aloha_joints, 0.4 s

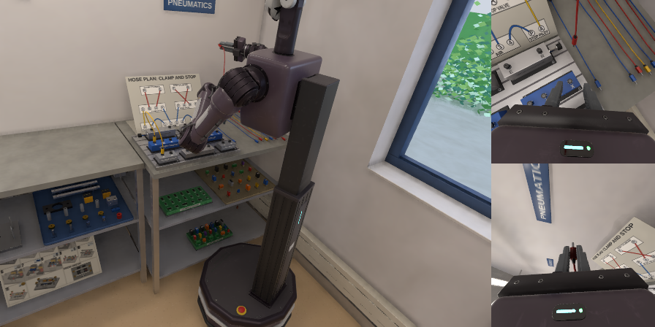R joints 9 26 31 131 -56 -27 -48, 553 -304 1305, 97 24 0, 7 -30 -95, 13. L joints 32 4 -54 99 -65 -61 74, 421 -164 972, 33 -47 -82, -82 -58 0, 40. Torso joints 816. Base. Camera -458 1032 1612, 43 -75 -51, -82 -56 14
[0.564, 0.078, -0.943, 1.729, -1.130, -1.067, 1.290, 0.36, 0.153, 0.460, 0.540, 2.282, -0.974, -0.480, -0.833, 0.11, 0.816, 0.000, 0.000, 0.000]

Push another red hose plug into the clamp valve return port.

[0.639, 0.020, -1.023, 1.545, -0.938, -0.991, 1.162, 0.31, 0.161, 0.450, 0.544, 2.281, -0.986, -0.484, -0.836, 0.00, 0.815, 0.000, 0.000, 0.000]
